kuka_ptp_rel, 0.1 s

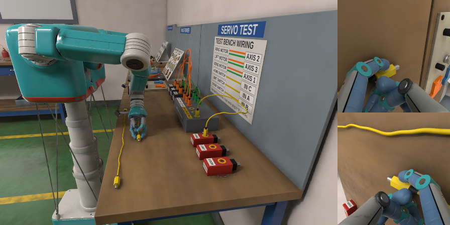R joints 88 23 -115 106 81 -92 53, 337 -218 842, 7 -68 -73, 65 59 -48, 0, tips 0 26 78, 18 0 126, 0 19 126, 16 0 92. L joints 76 53 -116 125 65 -95 56, 278 378 842, -6 68 -73, -75 46 48, 0, tips 0 -26 79, 17 0 125, 0 -18 124, 15 0 92. Torso joints 481. Base. Camera 426 -950 1256, 5 92 -39, 100 -5 0

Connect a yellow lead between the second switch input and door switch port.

; hold
